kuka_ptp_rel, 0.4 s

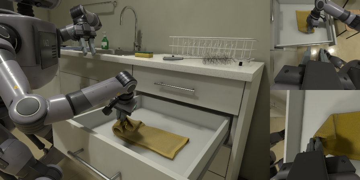R joints 41 36 -37 90 79 -89 -24, 470 -178 687, -3 53 -85, 84 -45 -30, 8. L joints 113 21 -83 122 92 -66 47, 328 -47 943, 29 -50 -82, -86 -50 0, 28. Torso joints 202. Camera 432 -877 998, 13 96 -26, 99 -12 5

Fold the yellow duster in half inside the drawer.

R: PTP_REL {A1 -2.70, A2 4.15, A3 -1.51, A4 14.99, A5 -13.72, A6 5.40, A7 9.93}
R: GRIP(5.9)
